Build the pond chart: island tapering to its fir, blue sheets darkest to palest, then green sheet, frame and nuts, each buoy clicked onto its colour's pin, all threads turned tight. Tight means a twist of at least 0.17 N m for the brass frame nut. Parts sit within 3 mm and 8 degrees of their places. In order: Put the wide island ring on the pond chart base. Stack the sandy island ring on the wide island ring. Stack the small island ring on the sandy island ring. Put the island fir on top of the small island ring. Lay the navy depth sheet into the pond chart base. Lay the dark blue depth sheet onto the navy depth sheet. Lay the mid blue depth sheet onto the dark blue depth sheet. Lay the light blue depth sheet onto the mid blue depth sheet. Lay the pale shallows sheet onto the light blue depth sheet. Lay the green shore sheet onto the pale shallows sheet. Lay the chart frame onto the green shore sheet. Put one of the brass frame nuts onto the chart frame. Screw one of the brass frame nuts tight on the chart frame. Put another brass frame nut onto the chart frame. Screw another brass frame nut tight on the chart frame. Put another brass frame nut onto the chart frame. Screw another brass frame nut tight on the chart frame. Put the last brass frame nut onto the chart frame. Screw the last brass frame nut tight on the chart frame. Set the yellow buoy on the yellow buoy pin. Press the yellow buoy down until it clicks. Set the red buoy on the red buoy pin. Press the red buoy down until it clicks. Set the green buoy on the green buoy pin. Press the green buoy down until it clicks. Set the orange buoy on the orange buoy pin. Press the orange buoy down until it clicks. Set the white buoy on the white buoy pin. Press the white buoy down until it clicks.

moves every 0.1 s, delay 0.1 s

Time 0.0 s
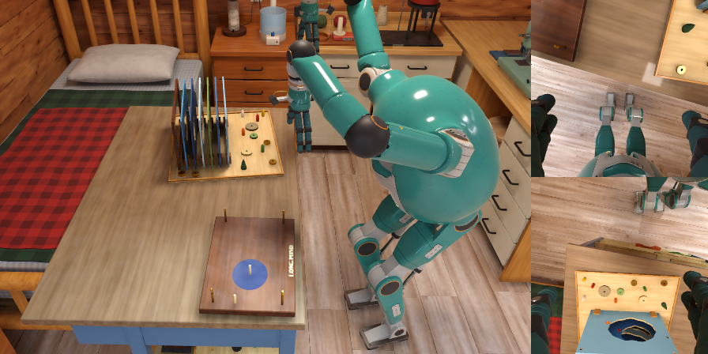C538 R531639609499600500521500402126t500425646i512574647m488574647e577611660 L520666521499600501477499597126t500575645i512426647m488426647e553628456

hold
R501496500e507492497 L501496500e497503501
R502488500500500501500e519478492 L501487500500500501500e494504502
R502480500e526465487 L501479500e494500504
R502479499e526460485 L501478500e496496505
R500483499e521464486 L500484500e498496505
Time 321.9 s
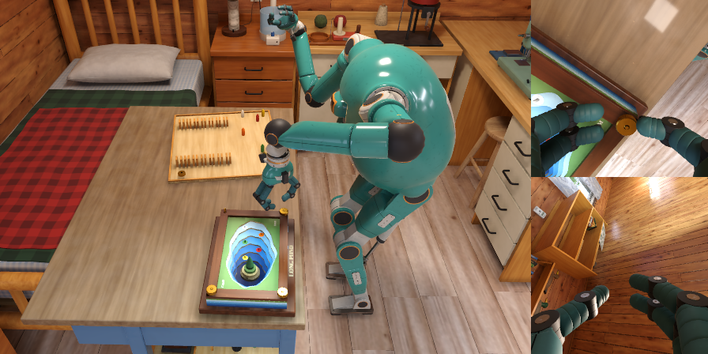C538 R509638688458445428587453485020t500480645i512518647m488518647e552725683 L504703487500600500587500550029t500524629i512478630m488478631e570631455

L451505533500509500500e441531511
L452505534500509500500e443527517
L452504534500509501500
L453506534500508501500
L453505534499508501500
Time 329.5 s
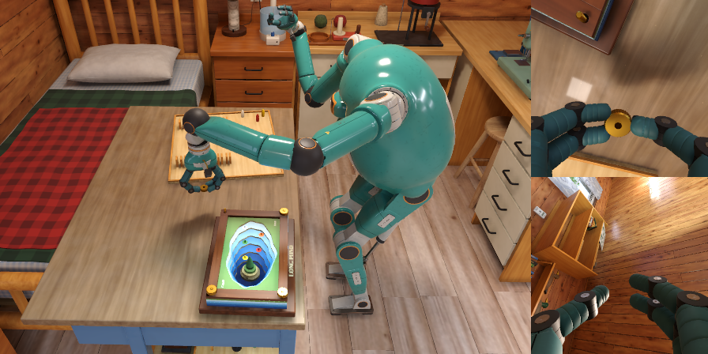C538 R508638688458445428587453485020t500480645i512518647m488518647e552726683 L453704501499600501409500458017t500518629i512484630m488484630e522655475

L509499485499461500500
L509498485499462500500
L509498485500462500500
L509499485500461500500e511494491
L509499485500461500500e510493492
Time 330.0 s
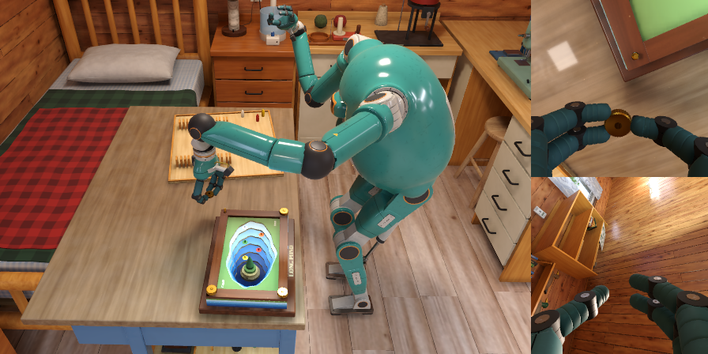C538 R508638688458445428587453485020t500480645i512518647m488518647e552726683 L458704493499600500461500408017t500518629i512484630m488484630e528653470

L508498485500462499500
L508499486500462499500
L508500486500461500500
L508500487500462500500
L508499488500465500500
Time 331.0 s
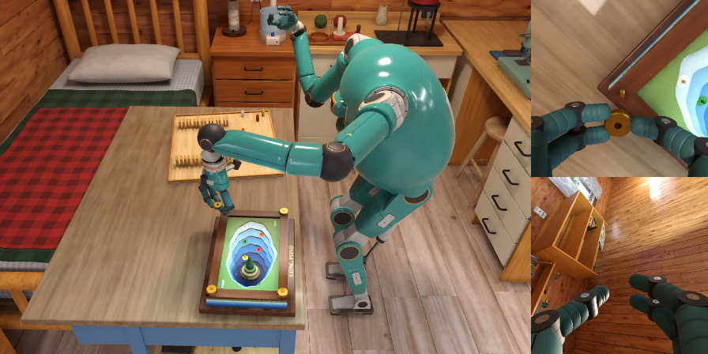C538 R508638688458445428587453485020t500480645i512518647m488518647e552725683 L465703481499600501565501424017t500518629i512484630m488484630e538650463

hold
L501500501
L503501502
L505501503
L505502503
L505502503
L505502503
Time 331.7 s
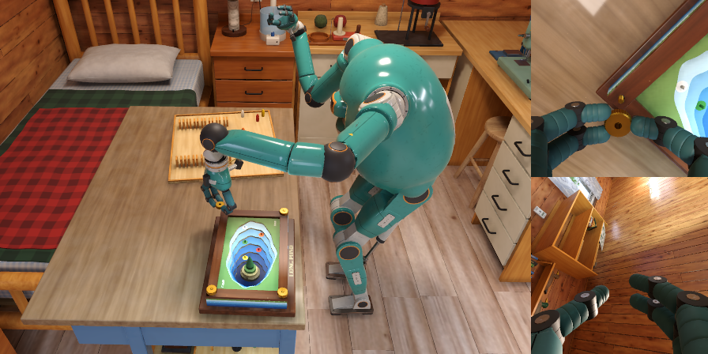C538 R508638688458445428587453485020t500480645i512518647m488518647e552725683 L467704482499600501564501424017t500518629i512484630m488484630e539649462

L504501503
L504502502
L503503502
L502505501
L502505501
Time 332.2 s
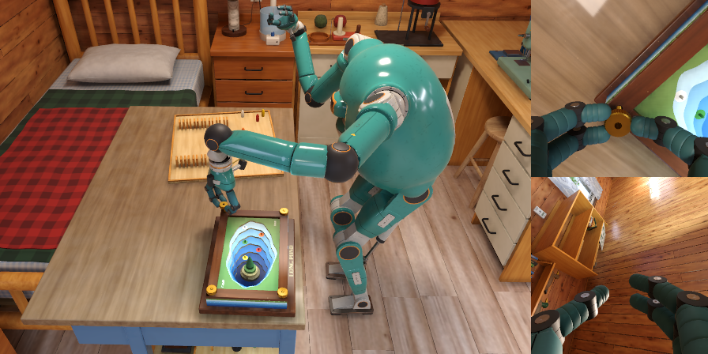C538 R508638688458445428587453485020t500480645i512518647m488518647e552725683 L469705484499600501564501424017t500518629i512484630m488484630e541649461

L502505501
L501505501
L500506500
L500506500
L500504500
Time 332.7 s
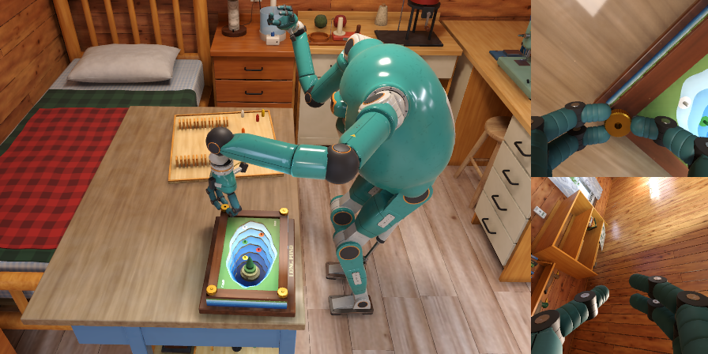C538 R508638688458445428587453485020t500480645i512518647m488518647e552725683 L470708484500600501564501424017t500518629i512484630m488484630e541650461

hold
hold
L500501500500522500500
L500501500500544500500
L501501500500552500500
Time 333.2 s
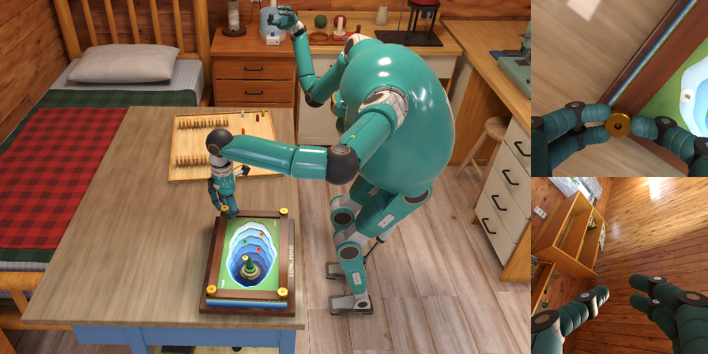C538 R508638688458445428587453485020t500480645i512518647m488518647e552725683 L470709484500600501546501411017t500518629i512484630m488484630e541650461

L501501500500553500500
L501501500500553500500e500498500
L501501500500552500500
L501500500500552500500
L501500500500553500500
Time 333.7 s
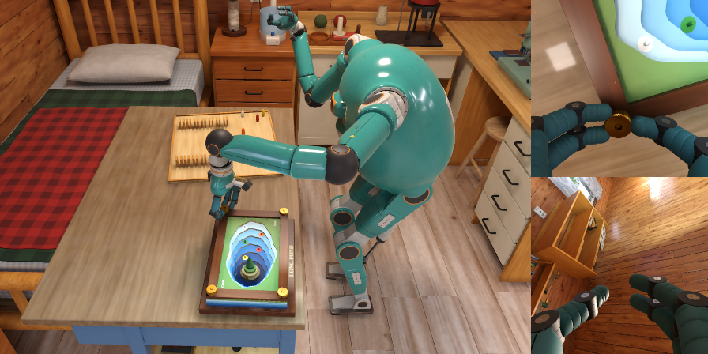C538 R508638688458445428587453485020t500480645i512518647m488518647e552726683 L470709484500600500452500412017t500518629i512485630m488485630e541650461

L501501500500553500500
L502501500500553500500
L502501500500553500500
L502501500500553500500
L501500499500553500500
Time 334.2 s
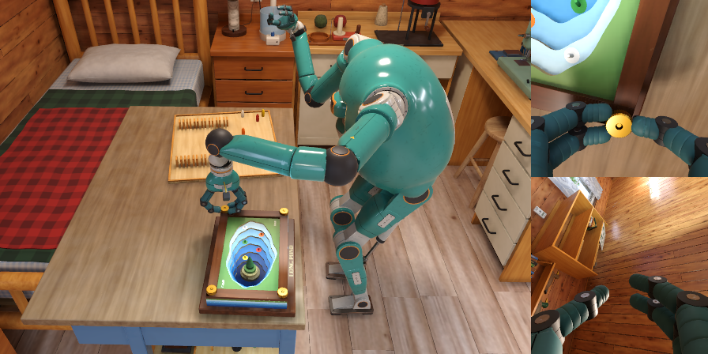C538 R508638688458445428587453485020t500480645i512518647m488518647e552726683 L470709484500600500400500493017t500519629i512485630m488485630e541651461

L501500499500553500500e501496500
L501501499500552500500
L501500499500553500500t500495498m500502500
L501500499500553500500
L501500499500553500500
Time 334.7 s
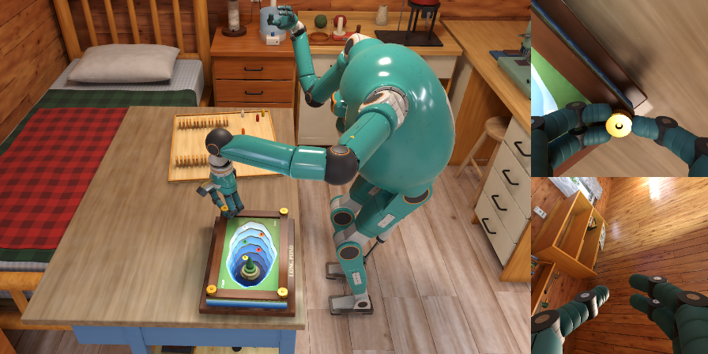C538 R508638688458445428587453485020t500480645i512518647m488518647e552725683 L470709485500600500440500580017t500519629i512485630m488485631e541651461

L501501499500553500500
L501501499501552500500
L501500499501553500500
L501500499500553501500
L501501499500553501500
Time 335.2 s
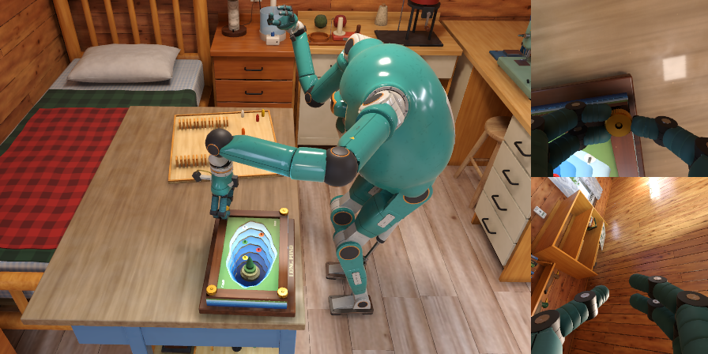C538 R508638688458445428587453485020t500480645i512518647m488518647e552725683 L470709485500600501534499594017t500518629i512485630m488485631e541652461

L500500499500553500500
L500500499500553500500
L500501499500552500500t500496498m500502499
L500501499501553500500t500499500i500501500m500501500
L500500499501546500500t500501500i500499500m500499500e500497500
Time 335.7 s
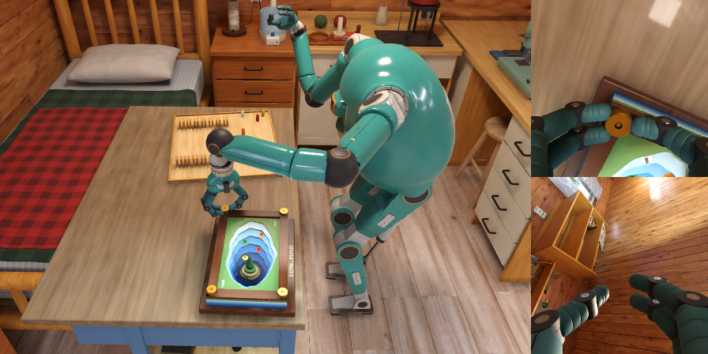C538 R508638688458445428587453485020t500480645i512518647m488518647e552725683 L470709484500600500597500524017t500518629i512484630m488485631e541653461

L500500500500509500500t500502500i500498500m500498500
L500500500500468500500t500503500i500497500m500496500
L500499500500449500500t500504500i500496500m500495500
L500498500500445500500t500505500i500495500m500494500
L500499500499446500500t500503500
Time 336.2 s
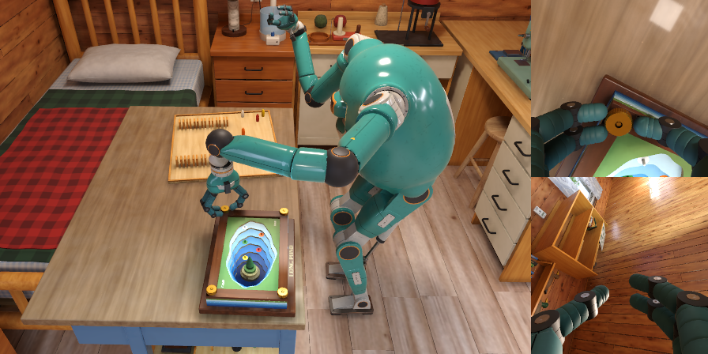C538 R508638688458445428587453485020t500480645i512518647m488518647e552725683 L470709484500600501588500548025t500522629i512480631m488481631e541652461

L500500500499446500500t500501500
L500500500500446500500
L500500500500445500500
L500499500500445500500
L500500501500445500500e501495500
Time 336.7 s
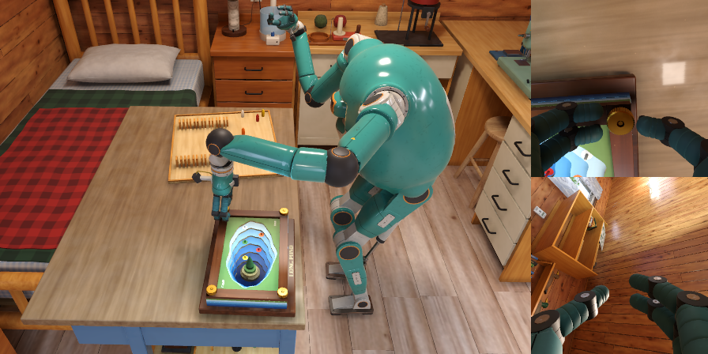C538 R508638688458445428587453485020t500480645i512518647m488518647e552725683 L470709484500600500505500600030t500524629i512477631m488477631e541652461

L500500500500446500500
L500500500500446500500
L500500500500446499500
L500500500500446499500
L499500500499446500500
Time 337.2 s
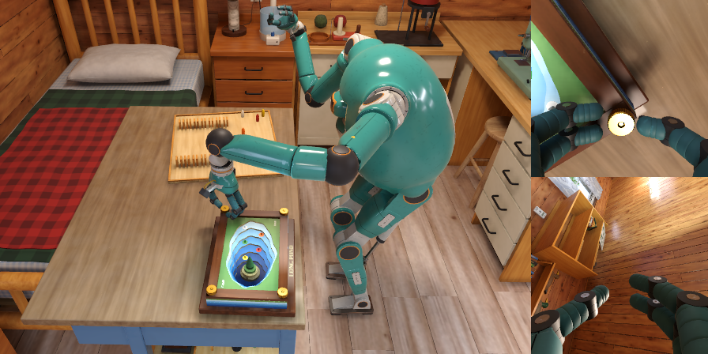C538 R508638688458445428587453485020t500480645i512518647m488518647e552725683 L470708484500600501418499557030t500524629i512477631m488477631e541651461

L500500500499445500500
L500500501500446500500
L500500500500446500500
L500500500500446500500
L500500500500445500500
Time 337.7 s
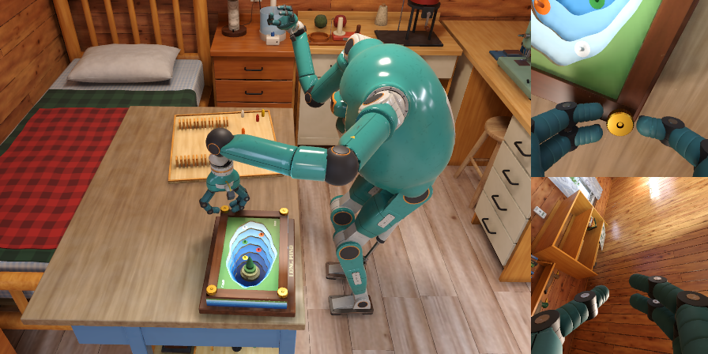C538 R508638688458445428587453485020t500480645i512518647m488518647e552725683 L470708484499600500409500459030t500524629i512477631m488477631e541651461

L500500500500445499500e499495501
L500501500500446499500t500498500i500501500m500501500
L500500500500446500500m500502500
L500501500500446500500
L500500500500445500500i500501500
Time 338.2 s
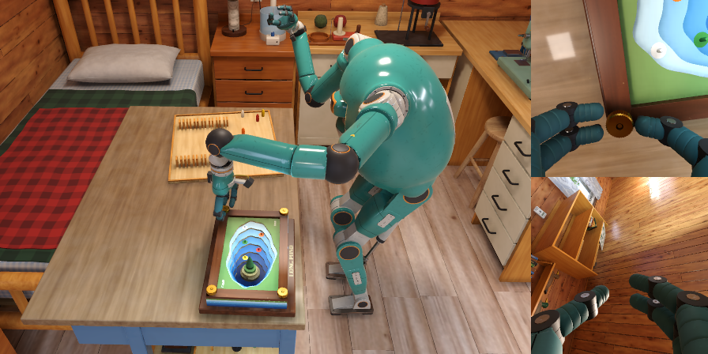C538 R508638688458445428587453485020t500480645i512518647m488518647e552725683 L470709484500600501487501401028t500523629i512478631m488478631e541650461

L500501500500445500500t500497500i500504500m500504500
L500500500500446500500t500496500i500505500m500505500
L500500500500450499500t500496500i500505500m500505500
L500500500500469499500t500497500i500505500m500505500
L500500501500488500500t500502500i500505500m500501500
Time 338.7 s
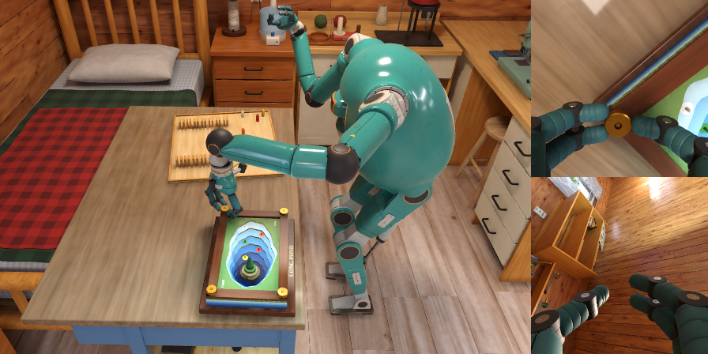C538 R508638688458445428587453485020t500480645i512518647m488518647e552725683 L470709484500600501574501432019t500519630i512483631m488483631e541650461

Lt500501499i500501499m500501499
Lt500498498m500502498
L500500500500504500500t500496498i500501498m500503498
L500500500500523500500t500497499i500501499m500502499
L500500500500543500500t500497499i500502499m500503499
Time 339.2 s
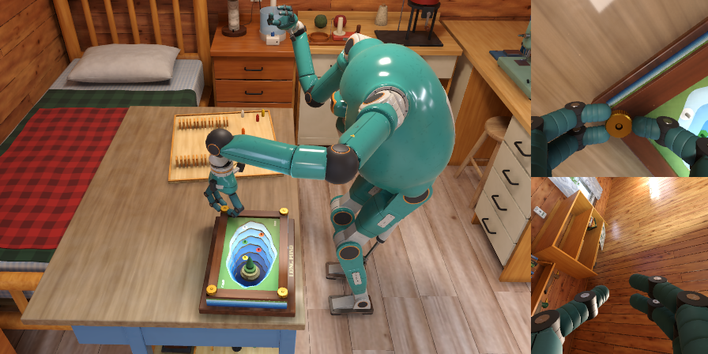C538 R508638688458445428587453485020t500480645i512518647m488518647e552725683 L470709484500600501572501431018t500519629i512484630m488484630e541650461

L500500500500552500500t500497499
L500500500500554500500t500496499i500503499m500503499
L500500500500555500500m500503499
L500499500500554500500t500495498i500503499m500504499e500498500
L500499501500554500500i500503499
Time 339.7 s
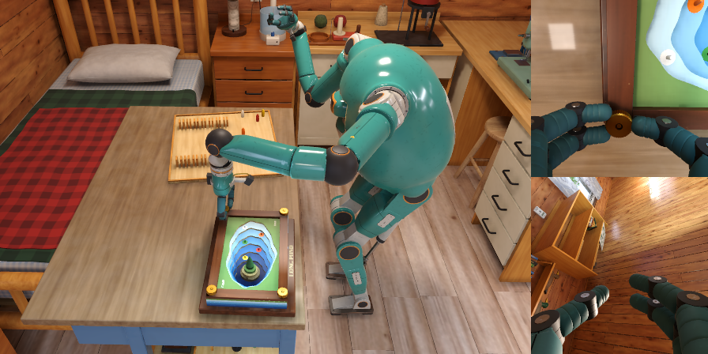C538 R508638688458445428587453485020t500480645i512518647m488518647e552725683 L470709484500600500483500401017t500519629i512485630m488485630e541651461

L500500501500555501500t500495498i500504499m500505498
L500500501501555500500
L501500500501554500500
L501500500500555500500
L501500501500555500500
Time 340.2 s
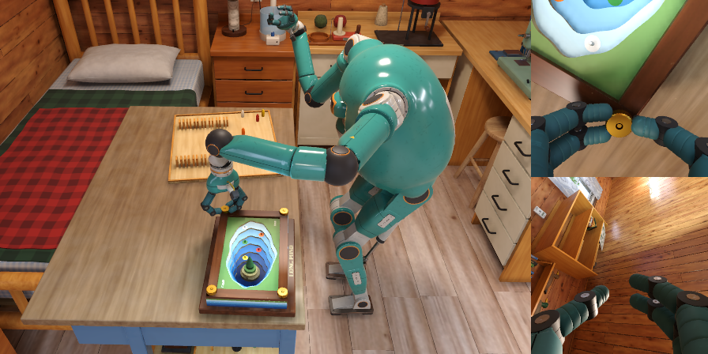C538 R508638688458445428587453485020t500480645i512518647m488518647e552726683 L470709484500600501407500464017t500519629i512486630m488485631e541651461

L501500501500554500500
L501500500500554500500e501497500
L501500500500554500500
L501500500500554500500
L501500500500555501500
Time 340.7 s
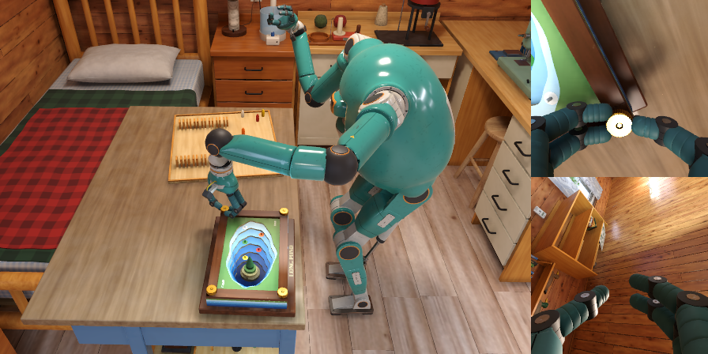C538 R508638688458445428587453485020t500480645i512518647m488518647e552725683 L470709484500600500420500560017t500519629i512485630m488486631e541651461

L501499500501555501500
L501500500500554500500
L501500500500554500500
L501499500500554500500
L501500500500554500500
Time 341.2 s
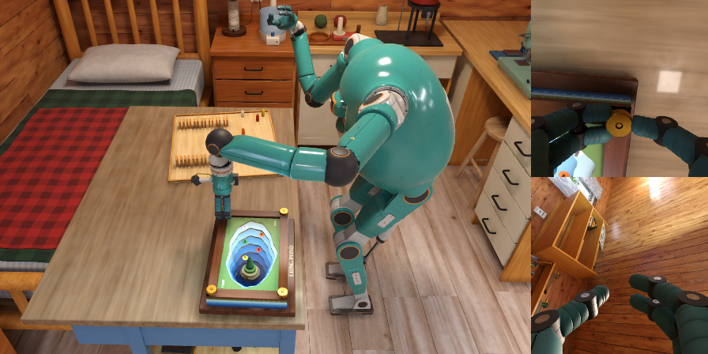C538 R508638688458445428587453485020t500480645i512518647m488518647e552725683 L470709485500600501509499600017t500519629i512485630m488486631e541652461

L501500500500555500500
L501499500500555500500
L500499500500555500500e501496500
L500500500500555500500t500496498i500503499m500503499
L500499500501555500500t500499500i500501500m500501500
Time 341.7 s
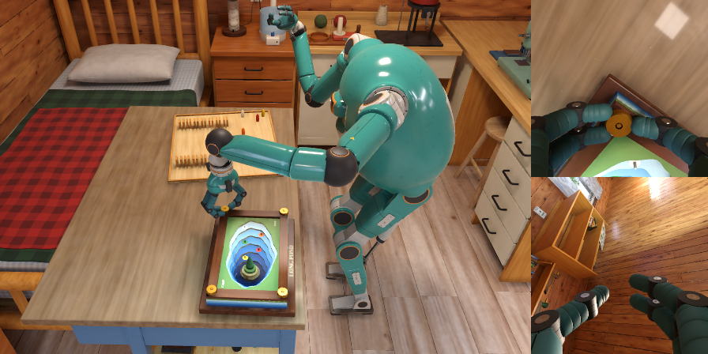C538 R508638688458445428587453485020t500480645i512518647m488518647e552725683 L470709485500600500590500543017t500519629i512485631m488485631e541652461

L501499500501547500500t500501500i500499500m500499500
L500499500500508500500t500502500i500498500m500498500
L500499500499468500500t500503499i500497499m500497499
L500499500500450500500t500504499i500496499m500496499
L500499500500446500500t500504500i500494500m500494500
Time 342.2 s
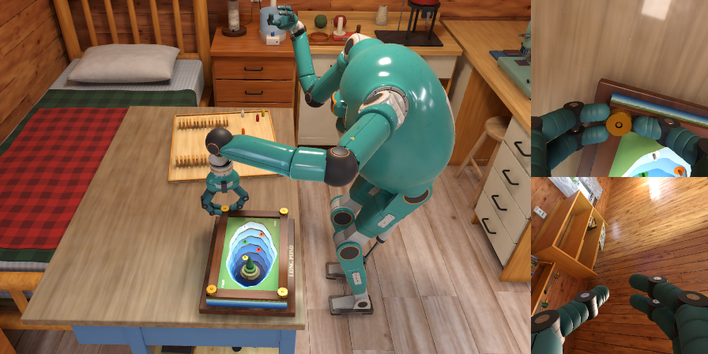C538 R508638688458445428587453485020t500480645i512518647m488518647e552725683 L470709485500600500596500529022t500522629i512483630m488482631e541652461

L500500499500446500500t500502500m500495500
L500500500499446500500
L500500500499445500500
L500499501500445500500
L500500500500446500500
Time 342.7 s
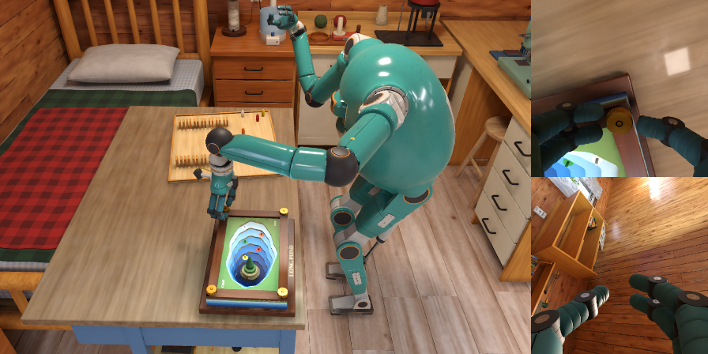C538 R508638688458445428587453485020t500480645i512518647m488518647e552725683 L470708484500600500526500597030t500524629i512477631m488477631e541652461

L500500500500446500500e500496500
L500500500500446500500
L500499500500446500500
L500499500500446500500
L500501500500446499500
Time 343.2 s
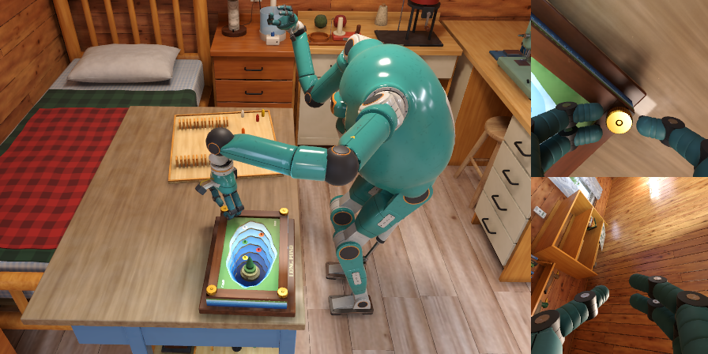C538 R508638688458444428587453485020t500480645i512518647m488518647e552726683 L470708485499600501431499573030t500524629i512477631m488477631e541651461

L500500500500445499500
L500500500499446500500
L500500500499446500500
L500500500500446500500
L499500500500445500500e499496501
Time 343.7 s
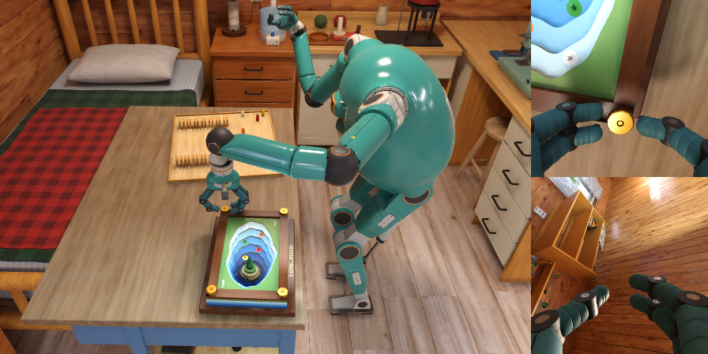C538 R508638688458445428587453485020t500480645i512518647m488518647e552726683 L470708485499600500402500479030t500524629i512477631m488477631e541651461

L500500500500446500500
L500500500500446500500
L500502500500445499500t500498500m500501500
L500501500500445499500i500501500m500502500
L500501500500446500500
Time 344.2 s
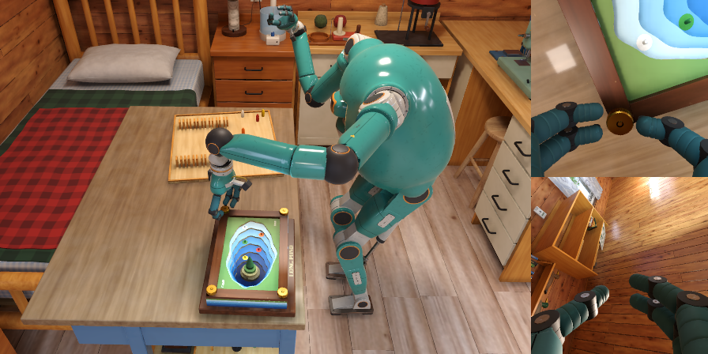C538 R508638688458445428587453485020t500480645i512518647m488518647e552725683 L470709485500600500467500406029t500523629i512477631m488477631e541650461

L500500500500446500500
L500500500500446500500t500497500i500504500m500504500
L500500500500445500500t500496500i500505500m500505500
L500500500500449500500i500505500m500505500
L500500501500469500500t500502500i500505500m500505500
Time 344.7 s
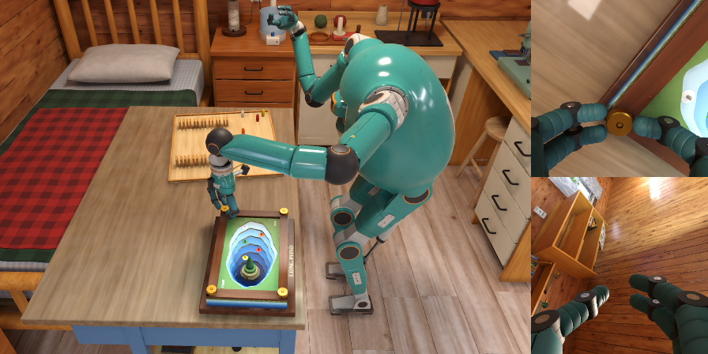C538 R508638688458445428587453485020t500480645i512518647m488518647e552725683 L470709484499600501563501422022t500520629i512482631m488482631e541651461

L500500501500489500500i500505500m500505500
L500500501500498500500i500505500m500505500
Li500505500m500500499
Li500492500m500493499
Li500490499m500491499
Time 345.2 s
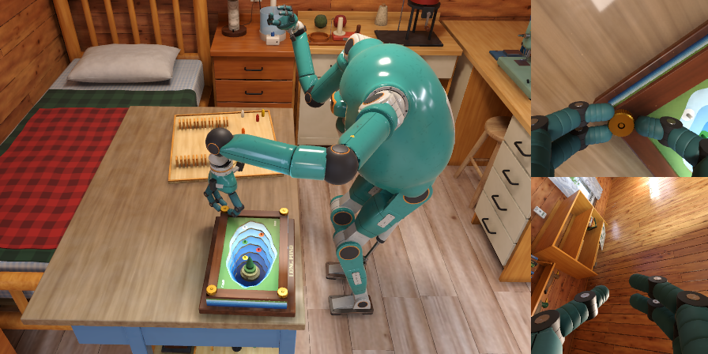C538 R508638688458445428587453485020t500480645i512518647m488518647e552725683 L469709485499600501576501435020t500523630i512487631m488485631e541651461

Li500490499
Li500496500m500497500
Li500500501
Li500501500m500501500
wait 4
L500500499t500496500i500504500m500504500
Lt500495500i500505500
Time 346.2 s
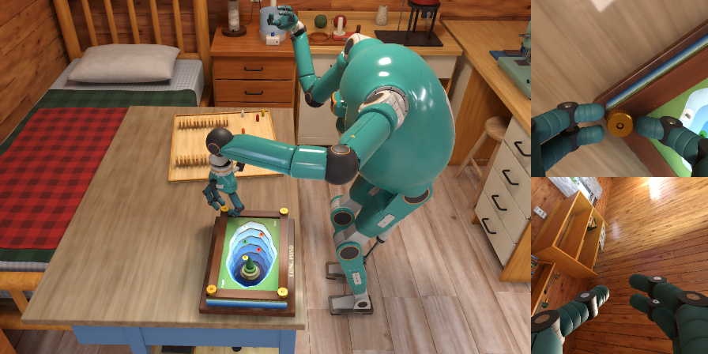C538 R508638688458445428587453485020t500480645i512518647m488518647e552725683 L470709485499600501576501435027t500523629i512478630m488479630e541651461

Lm500505500
Lt500502500i500505500m500505500
Li500505500m500505500
Li500505500m500499500
Lt500498499i500500499m500500499
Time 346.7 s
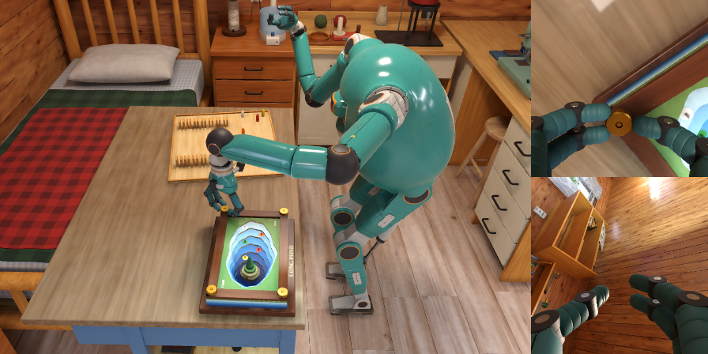C538 R508638688458445428587453485020t500480645i512518647m488518647e552725683 L470709485499600501576501435020t500521630i512485631m488485631e541650461

Lt500495499i500501499m500501499
Lt500495498m500503499
L500500500t500497499m500502499
Li500502499m500503499
hold
Lt500496499i500504499m500504499
L500500500500503500500
L500500500500522500500e498497501
L500500500500543500500
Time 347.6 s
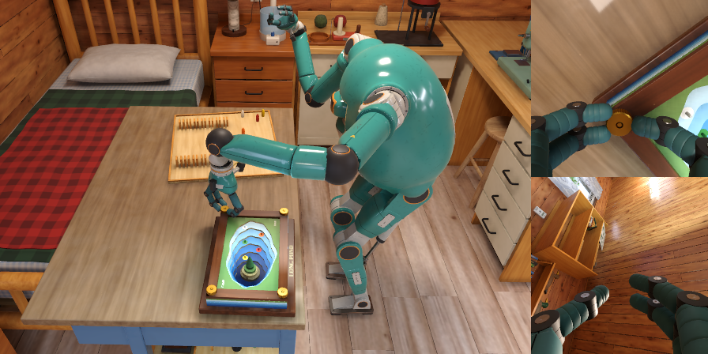C538 R508638688458445428587453485020t500480645i512518647m488518647e552725683 L470709484499600501572501431017t500519629i512485631m488485630e541651461

L500500500500553500500
L500500500500554500500t500496498m500504498
L500500500500554500500t500495498i500504498
L500500500500554500500m500505498
L500500500500555500500
